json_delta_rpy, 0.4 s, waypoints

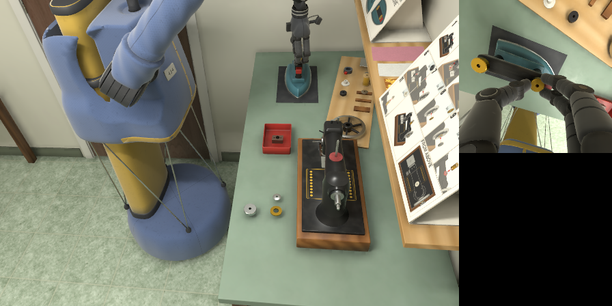R 601 184 936, 0 0 -100, 36 -93 0, 15, tips 0 -19 176, 15 19 178, -15 19 177. Base. Camera 703 -1212 1801, -21 68 -70, 97 21 -9

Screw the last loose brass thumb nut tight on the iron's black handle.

{"arm": {"position": {"x": 2.5, "y": -0.6, "z": 0.0}, "rotation": {"roll": -0.4, "pitch": 0.1, "yaw": -47.3}, "grip": 0.00, "thumb": {"thumb_x": 0.0, "thumb_y": 14.0, "thumb_z": -4.9}, "index": {"index_x": 0.0, "index_y": -12.1, "index_z": -4.0}, "middle": {"middle_x": 0.0, "middle_y": -9.0, "middle_z": -3.0}}, "base": {"forward": 0.2, "left": 0.0, "turn_left": 0.0}}
